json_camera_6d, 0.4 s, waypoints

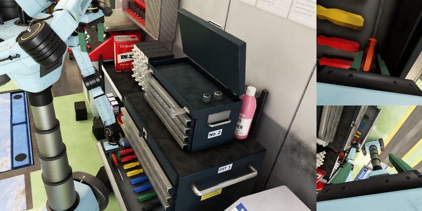R -247 -235 1020, -6 83 56, -35 50 -79, 110. L -263 320 1627, -4 89 46, -90 16 -39, 36. Camera 1825, 6 -83 -56
{"right": {"position": [-0.247, -0.235, 1.020], "rotation": [0.934, 0.240, -0.264, -0.352, 0.504, -0.789], "gripper": 0.110}, "left": {"position": [-0.263, 0.320, 1.627], "rotation": [0.424, 0.436, -0.794, -0.904, 0.163, -0.394], "gripper": 0.036}}

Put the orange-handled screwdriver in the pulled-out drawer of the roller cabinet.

{"right": {"position": [-0.247, -0.235, 1.020], "rotation": [0.934, 0.240, -0.264, -0.352, 0.504, -0.789], "gripper": 0.110}, "left": {"position": [-0.262, 0.305, 1.619], "rotation": [0.425, 0.436, -0.793, -0.904, 0.162, -0.395], "gripper": 0.036}}
